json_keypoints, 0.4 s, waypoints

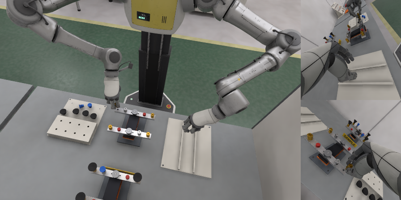R 494 -90 136, 0 0 -100, 98 20 0, 9, tips 16 37 134, 25 61 135, 6 63 134, -11 47 60. L 540 296 134, 0 0 -100, -37 93 0, 40, tips 14 -23 134, 26 -79 135, 7 -79 135, -11 -43 71. Base. Camera 968 138 860, -59 -8 -80, -20 98 5
{"right": {"points": [493.9, -90.1, 256.4, 479.8, -93.4, 136.4, 508.3, -87.4, 136.4], "thumb": [16.3, 36.8, 133.8], "index": [25.4, 61.5, 135.3], "middle": [6.3, 62.6, 134.5], "ring": [-10.6, 46.7, 60.4]}, "left": {"points": [539.7, 296.3, 253.7, 528.8, 323.9, 133.7, 551.1, 268.6, 133.8], "thumb": [14.0, -23.0, 134.0], "index": [26.0, -78.7, 135.4], "middle": [7.1, -78.8, 135.1], "ring": [-11.0, -43.2, 71.3]}, "base": [0.0, 0.0, 0.000]}

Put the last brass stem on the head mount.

{"right": {"points": [494.1, -89.0, 246.6, 484.3, -91.1, 126.6, 503.9, -87.1, 126.6], "thumb": [15.4, 50.9, 129.5], "index": [23.8, 53.4, 132.5], "middle": [6.1, 56.4, 131.7], "ring": [-10.6, 46.2, 60.3]}, "left": {"points": [539.8, 295.2, 253.9, 529.0, 322.8, 133.9, 551.3, 267.6, 133.9], "thumb": [14.2, -23.0, 134.0], "index": [26.0, -78.8, 135.4], "ring": [-11.0, -43.2, 71.4]}}
